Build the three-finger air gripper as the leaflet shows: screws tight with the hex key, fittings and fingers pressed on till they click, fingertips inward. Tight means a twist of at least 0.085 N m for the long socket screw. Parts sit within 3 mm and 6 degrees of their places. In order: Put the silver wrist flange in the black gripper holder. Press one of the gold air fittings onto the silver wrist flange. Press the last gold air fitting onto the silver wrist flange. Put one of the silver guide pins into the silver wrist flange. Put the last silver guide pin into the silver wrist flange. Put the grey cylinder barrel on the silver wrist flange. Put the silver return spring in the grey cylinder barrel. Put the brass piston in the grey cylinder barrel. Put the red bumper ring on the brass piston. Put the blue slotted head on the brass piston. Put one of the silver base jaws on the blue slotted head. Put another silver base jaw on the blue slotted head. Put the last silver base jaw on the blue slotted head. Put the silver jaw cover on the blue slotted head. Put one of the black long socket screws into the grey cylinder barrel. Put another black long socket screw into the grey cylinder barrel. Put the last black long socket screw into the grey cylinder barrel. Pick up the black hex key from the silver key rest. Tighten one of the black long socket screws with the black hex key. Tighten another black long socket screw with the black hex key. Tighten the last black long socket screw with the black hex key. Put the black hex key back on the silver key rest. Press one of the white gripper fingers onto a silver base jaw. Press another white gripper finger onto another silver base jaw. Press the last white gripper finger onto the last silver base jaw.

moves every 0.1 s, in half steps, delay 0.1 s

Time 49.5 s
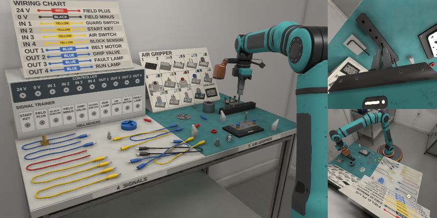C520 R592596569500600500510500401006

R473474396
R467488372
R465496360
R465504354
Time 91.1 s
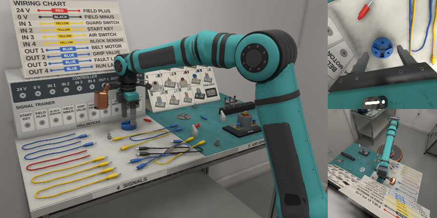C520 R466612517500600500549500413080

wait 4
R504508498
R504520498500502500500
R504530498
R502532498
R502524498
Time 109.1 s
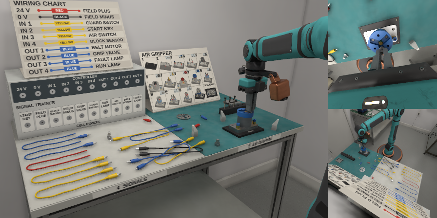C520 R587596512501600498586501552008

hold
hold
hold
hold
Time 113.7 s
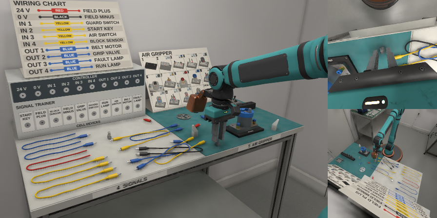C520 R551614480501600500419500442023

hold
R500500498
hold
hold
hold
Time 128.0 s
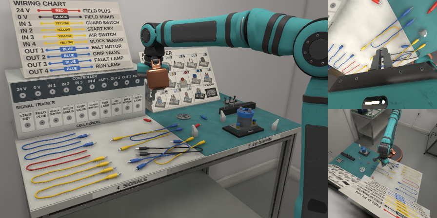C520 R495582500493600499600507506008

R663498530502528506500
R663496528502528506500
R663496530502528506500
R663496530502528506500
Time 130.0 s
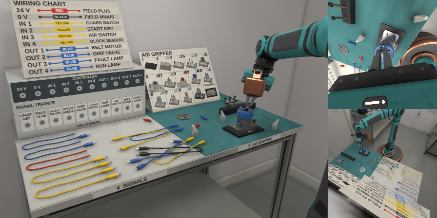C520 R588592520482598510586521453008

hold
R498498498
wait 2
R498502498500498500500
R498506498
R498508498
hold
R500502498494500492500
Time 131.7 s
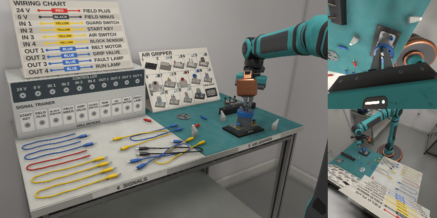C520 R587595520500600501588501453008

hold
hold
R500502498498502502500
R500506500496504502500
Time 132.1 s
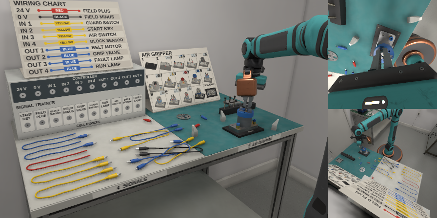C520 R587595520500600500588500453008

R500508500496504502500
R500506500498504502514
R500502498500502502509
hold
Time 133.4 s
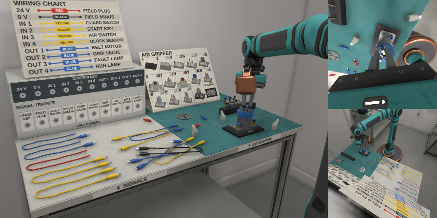C520 R586592521498600498587501451017

R373510560502500498540
R362530565502500498540
R358540565502500500523
R354544565502498500500
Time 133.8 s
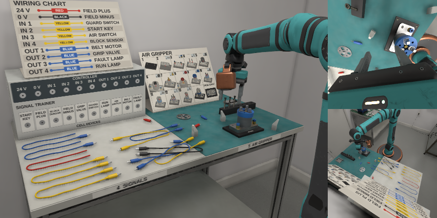C520 R565593531500600499587499451080

R352546565
R357548563
R363550561502500500500
R381554552
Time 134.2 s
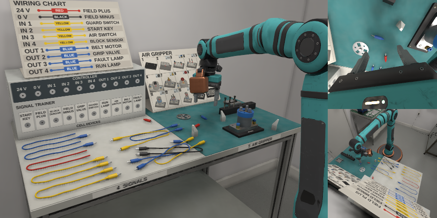C520 R544600540501600499587499451080

R402556543
R434552529502500502500
R465542516
R488526507
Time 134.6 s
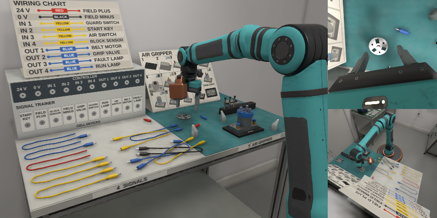C520 R527609547501600499587499451080

hold
hold
hold
hold
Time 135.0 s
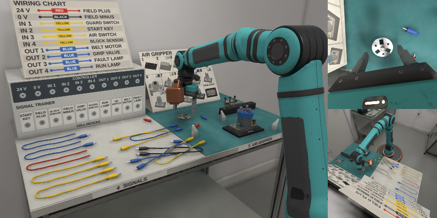C520 R525613548500600500587500451080

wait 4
R504496498
hold
hold
R502498498
hold
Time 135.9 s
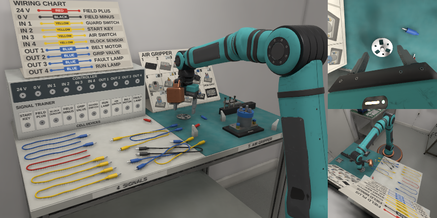C520 R525613548500600500587500451080

R502500498
R502510500
R502520500
R502530500
R502532498
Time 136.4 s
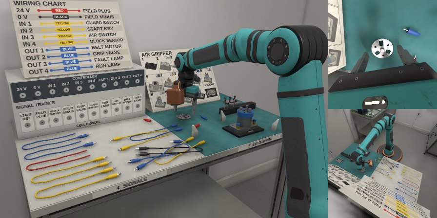C520 R525616549500600500587500451080

R502524498
R502514498502500500474
hold
hold
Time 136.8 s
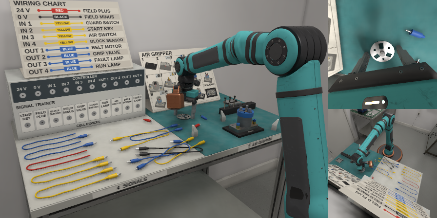C520 R525619549500600501587500451065

hold
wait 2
R502482498
R502466498
R506446496
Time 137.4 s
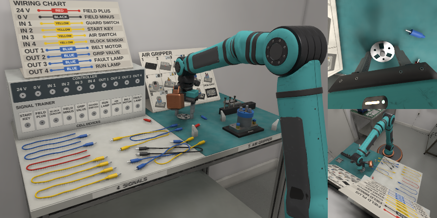C520 R525617549500600501587500451064

R510440493
R508452494
R506470496
hold
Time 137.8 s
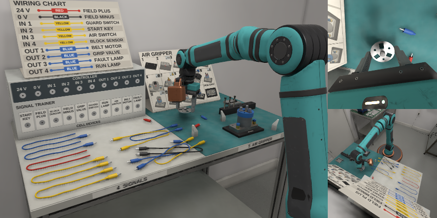C520 R526610548500600501587500451064

hold
hold
R512476491
R527454481
R554432469500498500500
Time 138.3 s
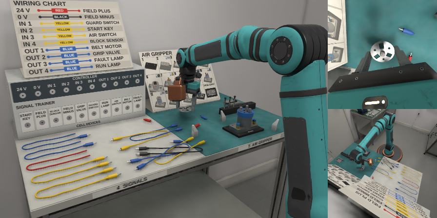C520 R527609548500600501587500451064

R578424456500496500500
R601434443500494500500
R616444434500494500500
R624456430500494500500
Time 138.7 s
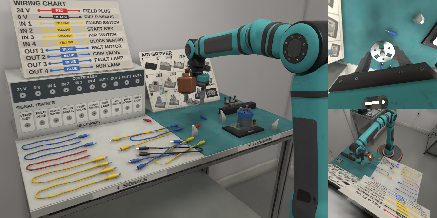C520 R537599542500600501588500453064

R628462428498494500500
R628466426498494498500
R628466426498492498500
R626470428500492498500
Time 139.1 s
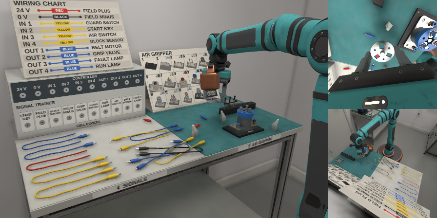C520 R560592530499600500590501456064

R622478432500492498500
R609490440
R591504449
R562514465
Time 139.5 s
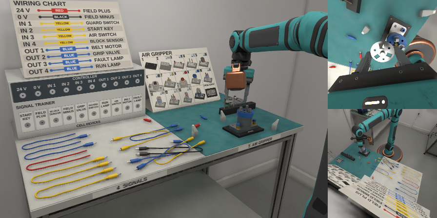C520 R579588519500600501592501460064

R533520480
R514516491
R504510496
hold
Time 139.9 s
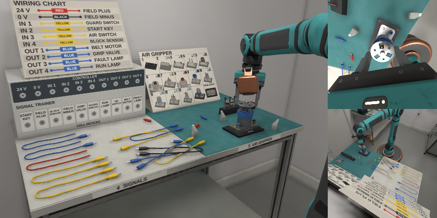C520 R585592516500600500592500460064

hold
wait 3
R498498498
hold
hold
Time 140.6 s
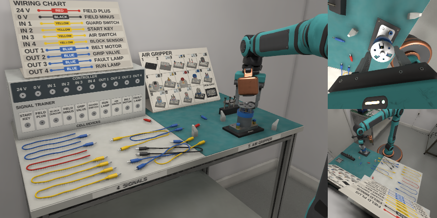C520 R585592516500600500592500460064

hold
R500502498
R500506500500498500500
R500508500
R502508498
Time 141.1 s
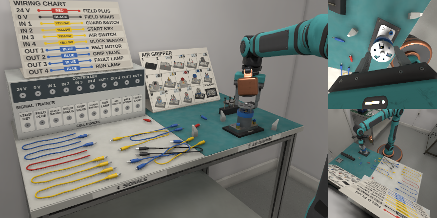C520 R585593516500600500592500461064

R502508498
R502508496
R500508498
R500506498
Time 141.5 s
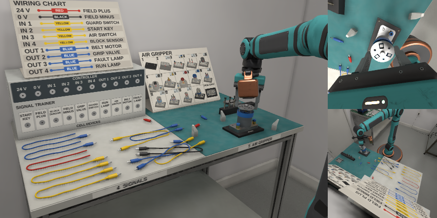C520 R585595516500600500592500461064

R500506498
R500506498
hold
R500502498
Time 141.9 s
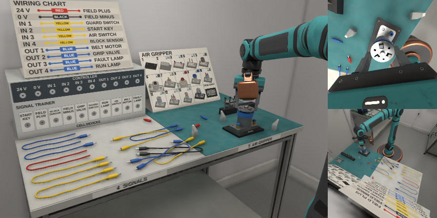C520 R585596516500600500592500461064

hold
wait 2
R500500498
R500502498
R500504498500498500500
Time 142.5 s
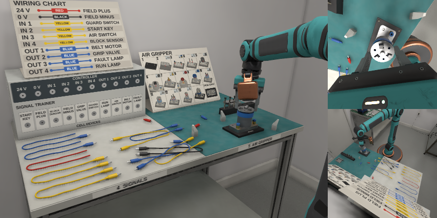C520 R585596516500600500592500461064

R500504498
hold
hold
hold
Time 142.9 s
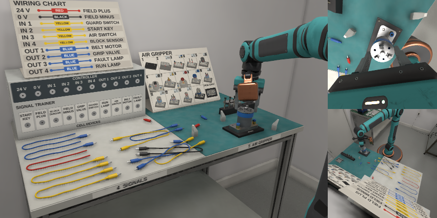C520 R585597516500600500592500462064

R502498498502504500500
R502500500502506500500
hold
R500502498500504500514
R500502498500502500510
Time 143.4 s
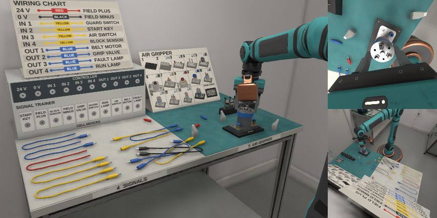C520 R585598516500600501591500460065

hold
hold
hold
hold
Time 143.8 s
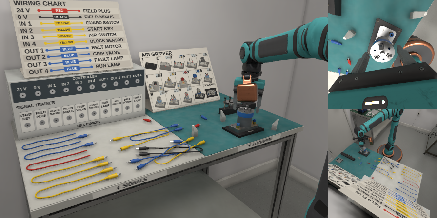C520 R585598516500600501591500459078

R500496498500500500506
hold
hold
R500498498
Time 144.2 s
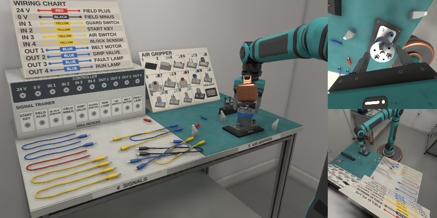C520 R585598516500600501591500459074

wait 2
R500486498
R500472502
R495452522
R490444548500504500500
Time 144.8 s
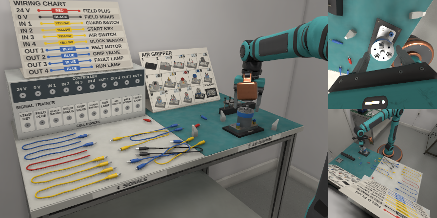C520 R585596516500600501591500459074

R480452581500524500500
R474468607500548500460
R471484627500562500460
R471496635500566500462
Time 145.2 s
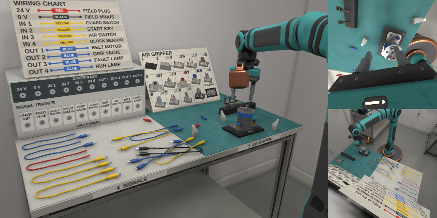C520 R582589529501600500584500446051

R471504631500568502500
R474510623502568502500
R477520605502550502500
R480526587502528500500
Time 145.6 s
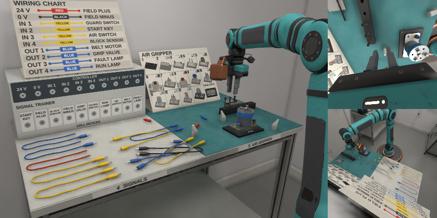C520 R576590553500600500555500416024

R487530557
R492528530
R497518510
hold
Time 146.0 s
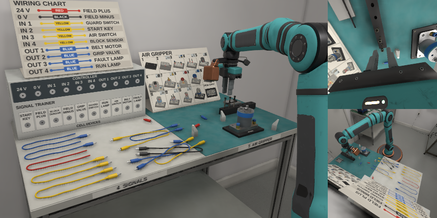C520 R575595560500600500551500414024

hold
hold
hold
R500506498
R500516498
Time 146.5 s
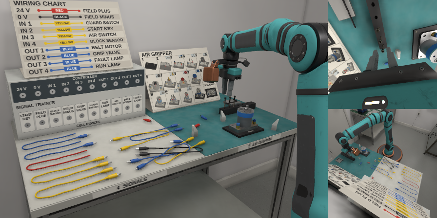C520 R575595560500600500551500414024

R500522498
R500524498
R500518498
R500510498502500500476
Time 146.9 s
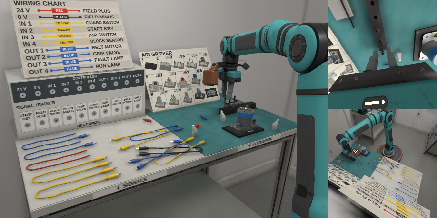C520 R575599560500600500551500414024

hold
hold
R500498498500500500500
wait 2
R500476500
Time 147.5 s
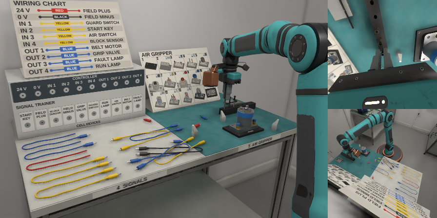C520 R575600560500600501551500414009

R500452500
R500426498
R502416496
R502434496
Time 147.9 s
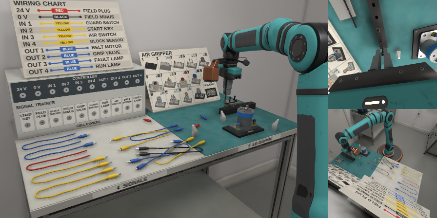C520 R574593560500600501551500414009

R502460498
hold
hold
hold
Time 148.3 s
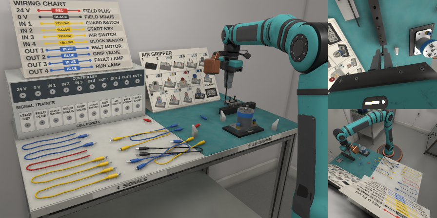C520 R575586560500600501551500414009

R505478480
R514460461500504500500
R526444427500520500500
R537442402500536500500
R546446378500546500500
